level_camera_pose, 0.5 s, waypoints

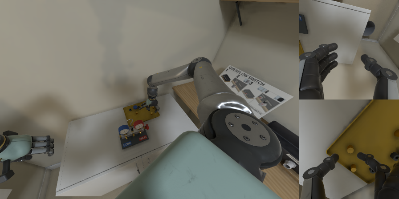R 22 693 538, 0 100 -1, -95 1 30, 40, tips 0 -32 145, 23 103 129, 0 26 147, -23 102 129. L -448 441 125, -9 98 17, -88 0 -48, 52, tips 0 36 145, 23 -34 147, 0 -34 147, -23 -34 147. Base. Head -40 46. Camera 759, 0 72 70, 100 0 0
R506673385500600499405501530040t500500500i500500500m500500500r500500500 L388610281491598517412500452052t500500500i500500500m500500500r500500500 B500500500 E500500

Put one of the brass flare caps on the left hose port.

R505673385500600500405500531014t500514497i500494505m500481494r500496504 E501500
